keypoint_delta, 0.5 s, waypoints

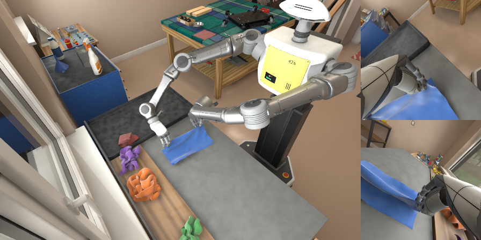R -148 978 765, 13 97 -19, 55 -24 -80, 0, tips 18 45 133, 25 58 135, 6 58 134, -11 54 131. L 52 977 904, 13 98 -17, 55 -22 -81, 0, tips 17 -41 135, 24 -54 136, 6 -53 136, -11 -52 131. Base. Camera 1061, -5 72 70, 100 7 0

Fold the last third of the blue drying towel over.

R488528516504500495509496488t501516494i497488495m500496498r500501500 L490528517504497492504499492t503475490i497513494m499508495r500500500 B500500500
